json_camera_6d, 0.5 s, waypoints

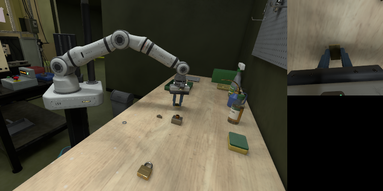R 208 53 887, -5 93 37, -100 -6 2, 27. Camera 409, 5 -93 -38
{"arm": {"position": [0.208, 0.053, 0.887], "rotation": [-0.035, 0.373, -0.927, -0.998, -0.056, 0.016], "gripper": 0.027}}

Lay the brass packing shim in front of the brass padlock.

{"arm": {"position": [0.181, 0.041, 0.843], "rotation": [-0.062, 0.372, -0.926, -0.997, -0.065, 0.041], "gripper": 0.020}}
